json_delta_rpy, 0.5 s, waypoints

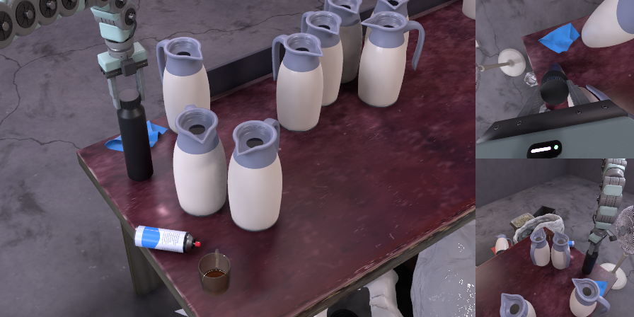R 562 433 265, 0 0 -100, 100 -2 0, 57. Base. Camera 84 -887 1291, 39 63 -67, 85 -53 -2

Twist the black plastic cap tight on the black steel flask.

{"arm": {"position": {"x": 0.0, "y": 0.3, "z": 0.1}, "rotation": {"roll": 0.2, "pitch": 0.1, "yaw": 0.0}, "grip": 0.85}, "base": {"forward": -0.1, "left": 0.0, "turn_left": 0.0}}
